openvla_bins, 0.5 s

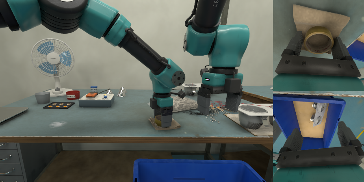R 245 49 426, 0 97 23, 97 -5 22, 90. L 108 119 595, 4 97 24, 22 23 -95, 75. Camera 277, 1 -97 -23

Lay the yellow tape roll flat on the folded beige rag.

128 128 128 128 128 128 245 128 115 125 128 128 128 219
